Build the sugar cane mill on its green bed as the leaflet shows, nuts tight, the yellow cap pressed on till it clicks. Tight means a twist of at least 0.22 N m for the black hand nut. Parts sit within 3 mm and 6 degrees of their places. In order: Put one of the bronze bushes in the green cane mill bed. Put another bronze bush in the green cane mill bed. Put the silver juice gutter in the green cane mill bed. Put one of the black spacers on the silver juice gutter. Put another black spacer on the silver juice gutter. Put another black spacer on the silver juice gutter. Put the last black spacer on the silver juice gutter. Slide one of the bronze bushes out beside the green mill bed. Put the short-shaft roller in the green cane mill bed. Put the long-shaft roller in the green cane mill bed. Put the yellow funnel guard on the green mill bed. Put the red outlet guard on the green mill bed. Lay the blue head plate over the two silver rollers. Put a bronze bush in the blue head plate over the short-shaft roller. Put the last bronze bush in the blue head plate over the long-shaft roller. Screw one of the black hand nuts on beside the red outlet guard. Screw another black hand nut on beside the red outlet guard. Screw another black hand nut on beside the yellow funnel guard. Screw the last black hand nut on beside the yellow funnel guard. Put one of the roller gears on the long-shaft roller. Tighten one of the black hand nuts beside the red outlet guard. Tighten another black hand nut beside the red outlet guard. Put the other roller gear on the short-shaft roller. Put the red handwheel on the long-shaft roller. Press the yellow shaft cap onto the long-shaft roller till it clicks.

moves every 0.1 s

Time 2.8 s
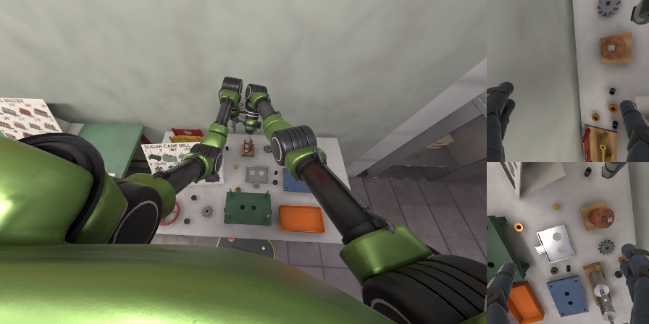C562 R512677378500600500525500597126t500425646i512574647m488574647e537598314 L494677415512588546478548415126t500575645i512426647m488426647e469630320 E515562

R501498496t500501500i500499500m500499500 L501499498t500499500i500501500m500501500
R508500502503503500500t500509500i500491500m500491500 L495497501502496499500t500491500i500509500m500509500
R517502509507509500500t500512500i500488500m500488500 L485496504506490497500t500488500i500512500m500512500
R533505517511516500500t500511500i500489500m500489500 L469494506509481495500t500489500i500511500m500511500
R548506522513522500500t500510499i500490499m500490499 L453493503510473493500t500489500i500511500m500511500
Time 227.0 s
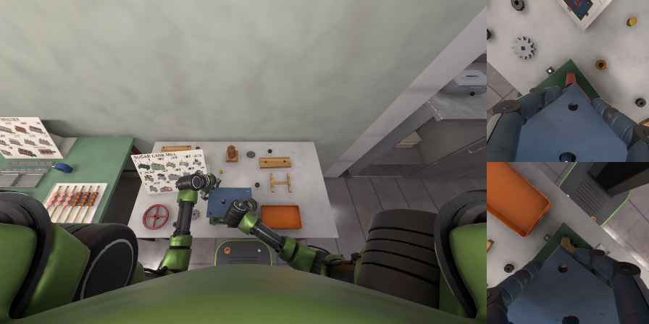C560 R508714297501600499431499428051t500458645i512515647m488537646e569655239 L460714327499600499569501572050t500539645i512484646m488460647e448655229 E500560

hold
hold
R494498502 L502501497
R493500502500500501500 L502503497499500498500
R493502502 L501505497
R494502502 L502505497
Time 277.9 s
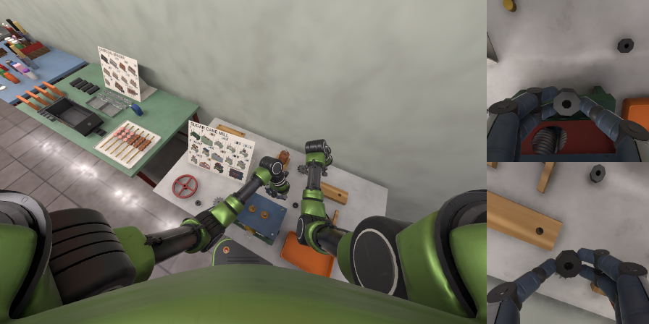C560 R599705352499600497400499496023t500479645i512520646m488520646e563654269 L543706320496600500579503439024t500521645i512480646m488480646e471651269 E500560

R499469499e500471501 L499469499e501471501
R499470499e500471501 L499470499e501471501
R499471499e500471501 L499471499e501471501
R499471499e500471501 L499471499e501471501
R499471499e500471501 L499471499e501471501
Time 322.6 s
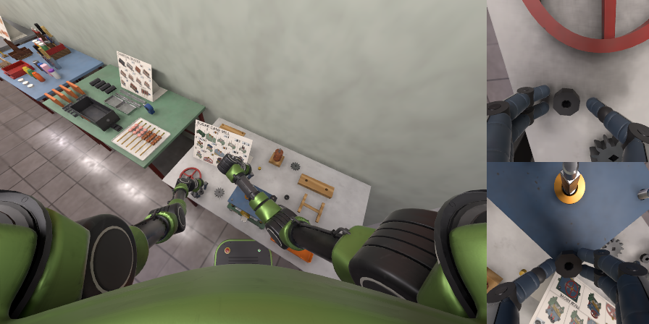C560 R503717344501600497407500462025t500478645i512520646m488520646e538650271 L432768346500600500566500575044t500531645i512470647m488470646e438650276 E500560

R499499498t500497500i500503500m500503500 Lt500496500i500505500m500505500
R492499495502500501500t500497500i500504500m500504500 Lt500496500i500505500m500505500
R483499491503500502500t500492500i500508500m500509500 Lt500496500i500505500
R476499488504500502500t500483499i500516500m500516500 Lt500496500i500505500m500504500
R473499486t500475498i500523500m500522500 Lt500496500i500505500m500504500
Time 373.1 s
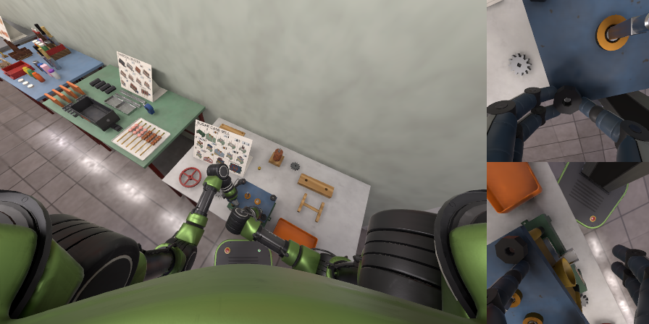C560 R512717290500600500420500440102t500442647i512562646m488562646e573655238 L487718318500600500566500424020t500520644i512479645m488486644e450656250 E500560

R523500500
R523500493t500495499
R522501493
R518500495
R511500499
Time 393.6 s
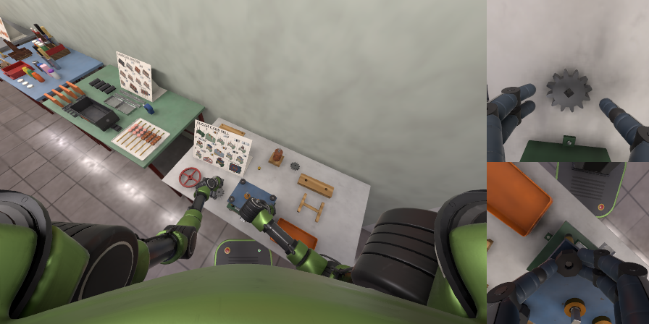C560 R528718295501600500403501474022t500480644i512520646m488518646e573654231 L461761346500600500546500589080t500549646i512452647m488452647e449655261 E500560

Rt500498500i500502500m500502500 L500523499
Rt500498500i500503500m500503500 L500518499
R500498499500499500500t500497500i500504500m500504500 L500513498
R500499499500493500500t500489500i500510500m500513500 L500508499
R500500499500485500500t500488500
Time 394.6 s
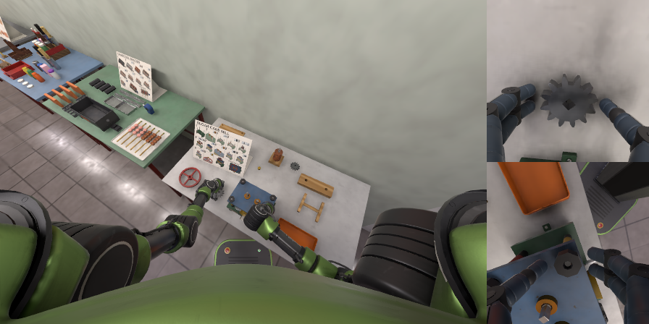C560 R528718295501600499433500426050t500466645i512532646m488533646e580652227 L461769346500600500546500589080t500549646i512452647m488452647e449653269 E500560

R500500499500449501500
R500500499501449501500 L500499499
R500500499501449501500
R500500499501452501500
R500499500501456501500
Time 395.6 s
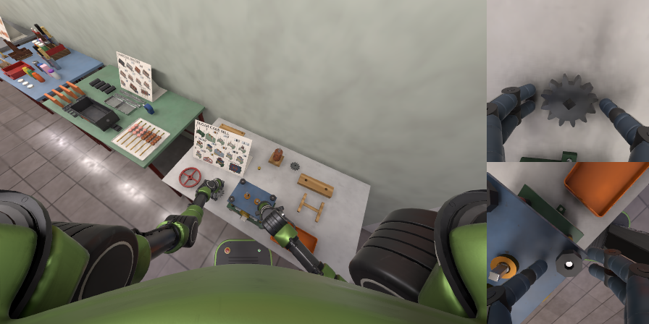C560 R528718295501600500527500404050t500466645i512532646m488533646e585646212 L461769346500600500546500589080t500549646i512452647m488452647e449653269 E500560

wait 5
Rt500504500i500496500m500496500 Lt500496500i500504500m500505500
hold
Ri500495500m500496500 Lt500496500i500504500m500505500
Rt500504500i500496500m500496500 Lt500496500i500505500m500505500
Ri500496500m500496500 Lt500496500i500505500m500505500
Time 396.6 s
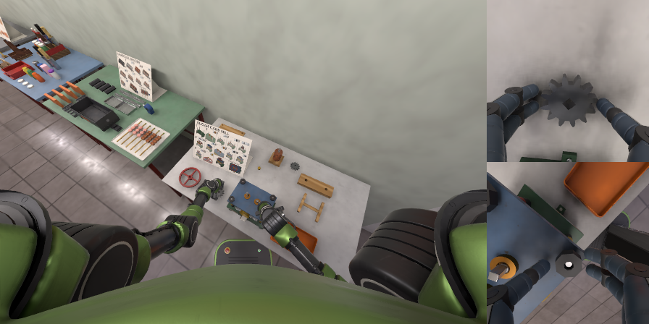C560 R528718295501600500527500404042t500469645i512528646m488530646e585646212 L461769346500600500546500589072t500545646i512456647m488456647e449653269 E500560

Rt500504500i500496500m500496500 Lt500495500i500505500m500505500
Rt500504500i500496500m500496500 Lt500495500i500505500m500505500
Ri500496500m500496500 Lt500495500i500505500m500505500
Rt500504500i500496500m500496500 Lt500500499i500505500m500501500
Ri500496500m500496500 Lt500496499i500503499m500503499
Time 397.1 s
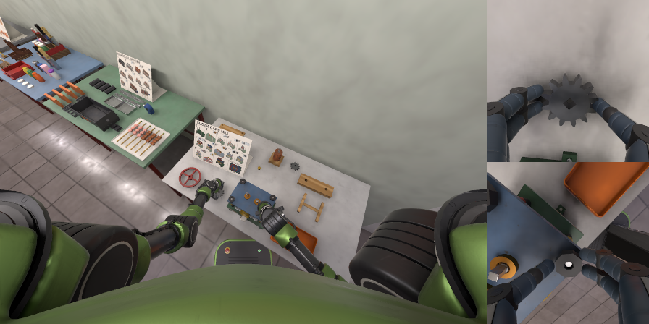C560 R528718295501600500527500404031t500475645i512523646m488524646e585646212 L461769346500600500547500589061t500539646i512462647m488462647e449653269 E500560

Rt500503500i500496500m500496500 Lt500489498i500507499m500508499
Rt500503500i500501500m500496500 Lt500482497i500512498m500513498
Rt500499500i500499500m500501500 Lt500482497i500513498m500513498
Rt500511496i500490497m500491497 Lt500482496i500515497m500515497
Rt500521491i500481493m500483493
Rt500519492i500483494m500484494
Rt500521491i500482493m500483494 Lm500515498
hold
Rt500520492
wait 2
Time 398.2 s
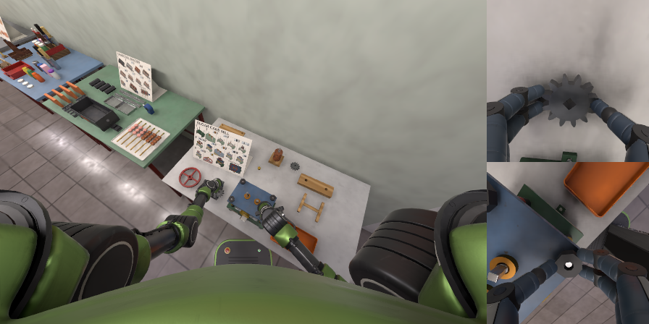C560 R528718295501600500527500404022t500479644i512519646m488519646e585646212 L461769346500600500546500589056t500537645i512463646m488463646e449653269 E500560

hold
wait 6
R500499499500505500500
R500499498500516500500
R500499499500526500500
R500499499500533500500
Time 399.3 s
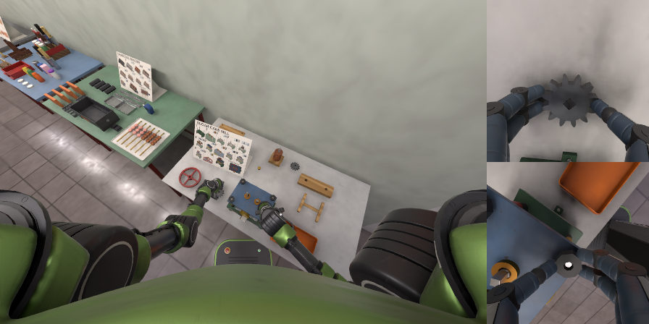C560 R528718295500600499514499401022t500479644i512519646m488519646e586646214 L461769346500600500546500589056t500536645i512463646m488463646e449653269 E500560

R500499499500535500500t500523490i500480492m500481493
R500499499500536500500t500526488i500478491m500479492
R501499499501536500500t500529485i500475489m500476490
R501499498500536499500t500527487i500477490m500478491
R501499498500535499500t500524490i500480492m500481493
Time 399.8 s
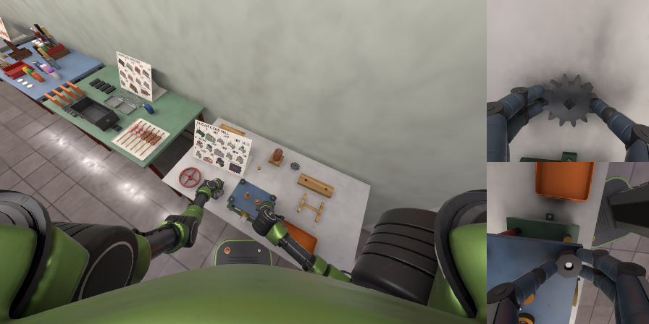C560 R528718295500600499465499406022t500480643i512519646m488519646e585649221 L461769346500600500546500589056t500536645i512463646m488463646e449653269 E500560

R500499498500535499500t500520492i500483494m500484494
R501499498500532499500
R500499498500528499500
R500499498500520500500t500523490i500481492m500481493
Rt500526488i500478491m500479491
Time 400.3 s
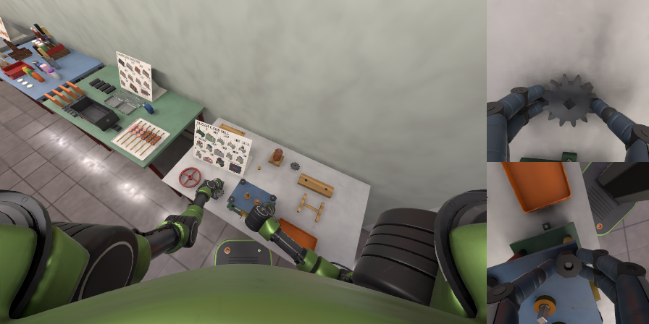C560 R528718295500600499431500427022t500479644i512519646m488519646e581651226 L461769346500600500546500589056t500536645i512463646m488463646e449653269 E500560

R500499499500505500500t500529485i500476489m500476489
Rm500476490
hold
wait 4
L501498500
hold
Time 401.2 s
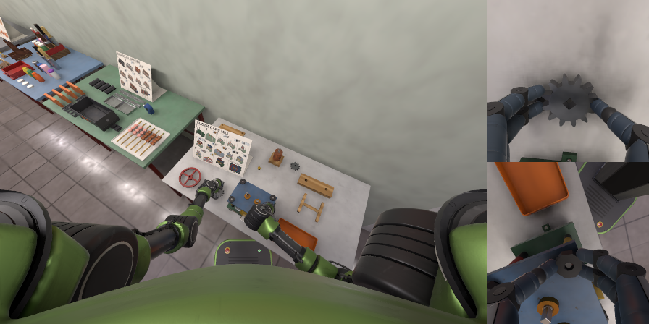C560 R528718295500600499427499432021t500480643i512519646m488519646e580652227 L461769346500600500546500589056t500536645i512463646m488463646e449653269 E500560

hold
hold
hold
R500498498500508500500 L500487499
R500498498500516500500 L500476499
R500499498500520500500 L499469498
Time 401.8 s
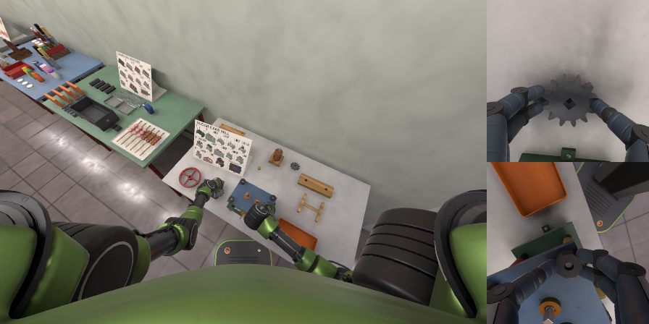C560 R528718294500600499423499437021t500480643i512519646m488519646e579652227 L461766346500600500547500588056t500536645i512463646m488463646e449654265 E500560

R500499498500519499500 L499468498
L499477498
R500499498500507500500
R500499498500503500500
hold
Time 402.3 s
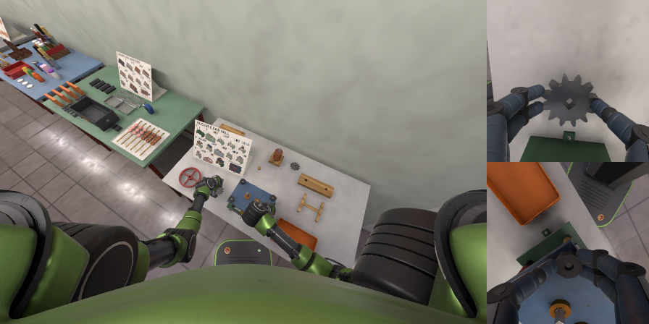C560 R528718294500600499414499450021t500480643i512518646m488519646e577653229 L461759346500600500546500589056t500536645i512463646m488463646e449655258 E500560

hold
R500498498500512500500
R500498498500522500500
R500499498500529500500
R500499498500529499500
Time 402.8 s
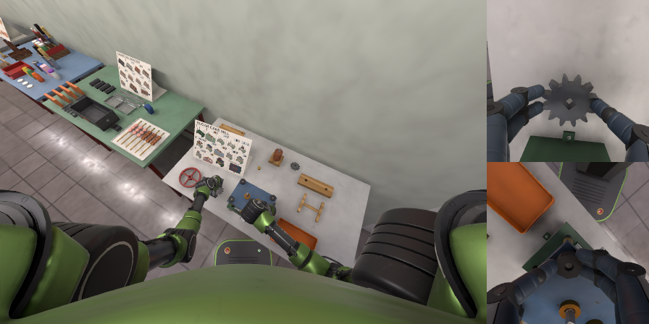C560 R528718294499600499405499469022t500480643i512518646m488519646e575653230 L461758346500600500546500589056t500536645i512463646m488463646e449655258 E500560

R499499499500522499500
hold
Rt500528486m500475488
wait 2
R499498499t500522491i500482493m500480492
R499497499t500508497i500494498m500493498
Rt500499500i500501500m500501500
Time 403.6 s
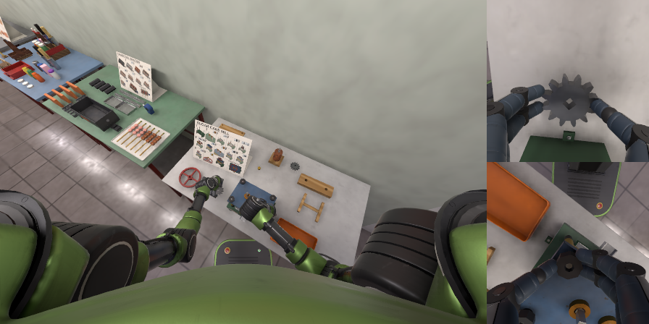C560 R528718294500600499402500482022t500479644i512518646m488520646e572654232 L461758346500600500546500589056t500536645i512463646m488463646e449655258 E500560

Rt500498500i500502500m500502500
R500497500t500498500i500503500m500503500
R500497501500500501500t500497500i500503500m500504500
R498493508500497503500t500490501i500513500m500510501
R495489517500492505500t500489501
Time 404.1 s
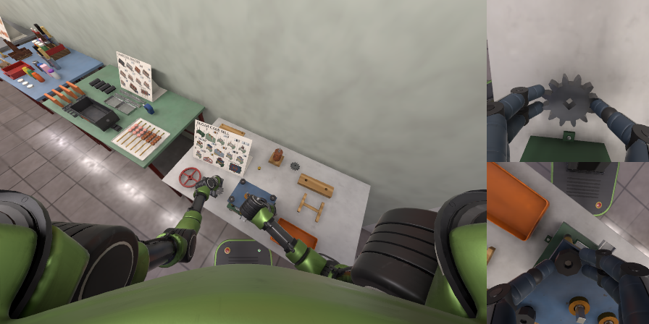C560 R528717295499600499402499482034t500473644i512524646m488526646e572654232 L461758346500600500546500589056t500536645i512463646m488463646e449655258 E500560

R493484526499485508500t500493501i500509500m500507500
R493483531497478509500
R495484530496473510500
R499487527497470509500m500501500
R503489524498468508500
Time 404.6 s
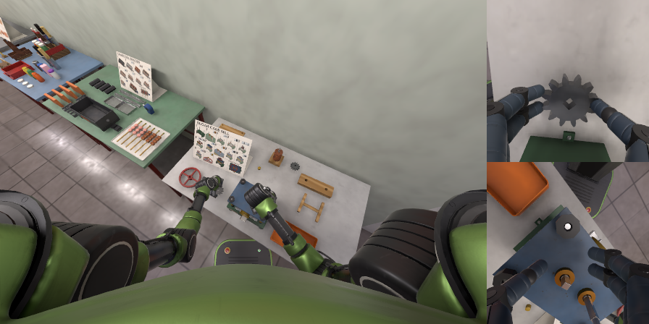C560 R525711306488599492412485455049t500466645i512533646m488532646e568655233 L461759346500600500546500589056t500536645i512463646m488463646e449655258 E500560

R506491522499468507500
R509493520501467506500
R512495519503467504500
R515497517505467503500
R517499516507467501500
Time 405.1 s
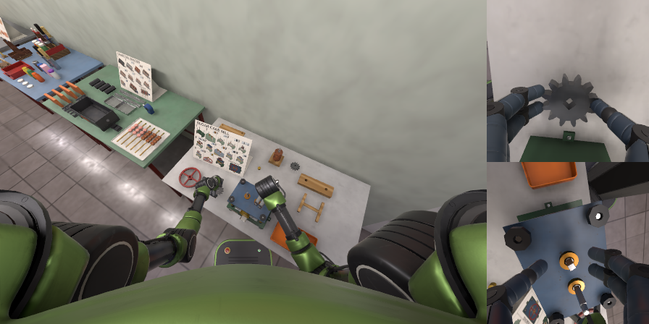C560 R528709314485598486439479424049t500466645i512533646m488533646e565655231 L461758346500600500546500589056t500536645i512463646m488463646e449655258 E500560

R519501514508468499500
R521502513510468497500
R524505509511469495500
R526507506511470494500
R524509503510475494500
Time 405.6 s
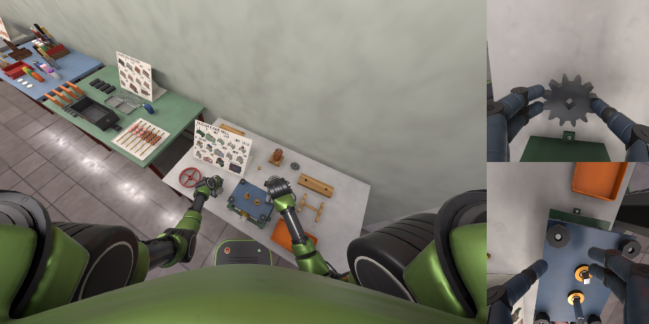C560 R538710320494600493483492402049t500466645i512533646m488533646e565653225 L461758346500600500546500589056t500536645i512463646m488463646e449655258 E500560

R520508501508481494500
R513505500506488496500
R507502499
hold
hold
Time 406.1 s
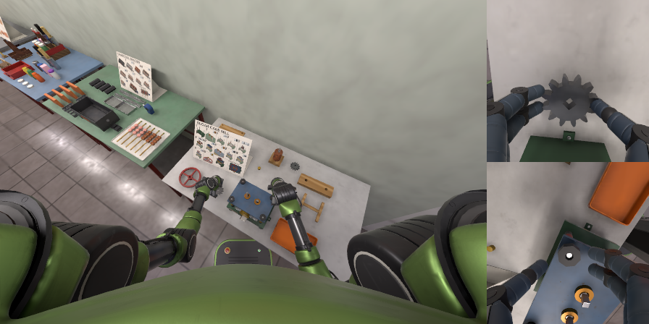C560 R543712321500600500500500400049t500466645i512533646m488533646e565652220 L461758346500600500546500589056t500536645i512463646m488463646e449655259 E500560

hold
R499506499
R499512498
R500517498
R500516498
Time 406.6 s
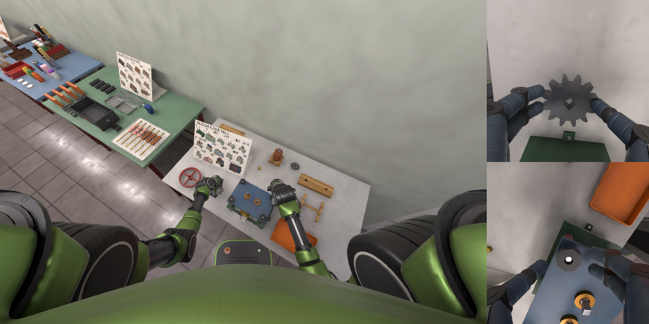C560 R543715321500600500500500400049t500466645i512533646m488533646e565652220 L461758346500600500546500589056t500536645i512463646m488463646e449655258 E500560

R500511498
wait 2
Lt500483497i500515497m500516497
R500500499
hold
Rt500505500i500496500m500495500
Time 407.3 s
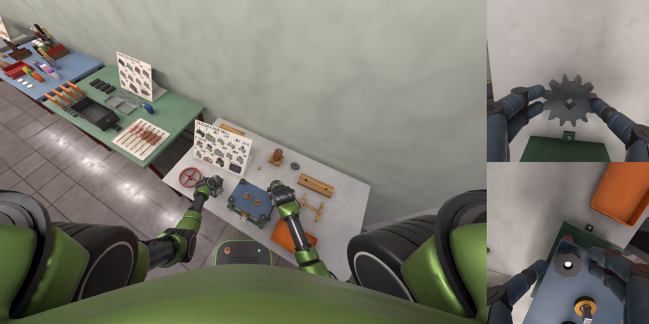C560 R543718321500600500500500400049t500466645i512533646m488533646e565652220 L461758346500600500546500589056t500537645i512464646m488463646e449655258 E500560

hold
Ri500495500m500495500
Rt500505500i500496500m500495500
Rt500505500i500496500m500495500
Ri500496500m500495500
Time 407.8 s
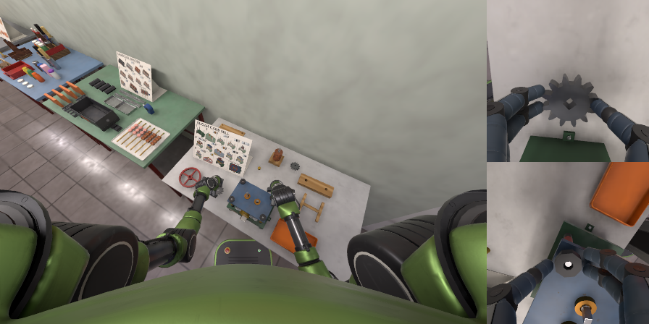C560 R543718321500600500500500400034t500474645i512527646m488525646e565652220 L461758346500600500546500589056t500537645i512464646m488463646e449655258 E500560

Rt500505500i500496500m500495500
Rt500504500i500496500m500495500
Rt500504500i500496500m500495500
Rt500499500i500496500m500495500
Rt500499500i500496500m500501500
Rt500507498i500496499m500495498
Rt500521492i500487496m500486495
